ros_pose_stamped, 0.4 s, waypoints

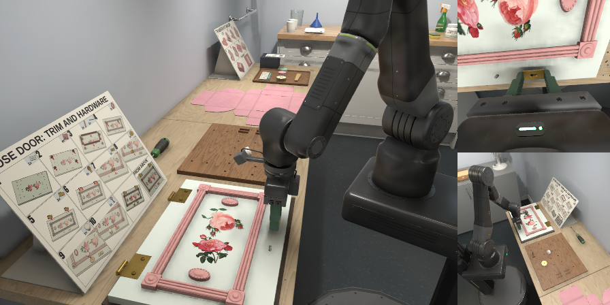R 264 316 31, 0 0 -100, 36 -93 0, 43. Base. Camera -24 922 545, 51 -73 -46, -82 -57 0
pose: {position: {x: 0.2639, y: 0.3157, z: 0.0308}, orientation: {x: 0.983, y: 0.182, z: -0.001, w: 0.001}}
gripper: {position: 0.0431}
base: {forward: 0.0000, left: 0.0000, turn_left: 0.000}

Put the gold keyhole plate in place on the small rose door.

pose: {position: {x: 0.2643, y: 0.3154, z: 0.0176}, orientation: {x: 0.984, y: 0.177, z: 0.002, w: 0.002}}
gripper: {position: 0.0332}
base: {forward: 0.0002, left: -0.0001, turn_left: 0.000}
